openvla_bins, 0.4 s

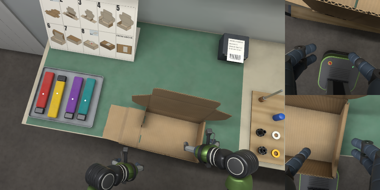R 227 197 872, 2 -4 100, 100 -3 -2, 78, tips 0 -52 146, 12 44 147, -12 44 148. L -61 289 912, 1 10 100, 100 9 -2, 61, tips 0 39 146, 12 -39 146, -12 -38 147. Base. Camera 1760, 1 -26 -97

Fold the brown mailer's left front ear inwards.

102 103 132 147 123 107 255 128 118 128 128 143 128 128 143 128 108 130 128 152 130 129 123 128 128 128 128 128 128 128 128 128 128 128 128
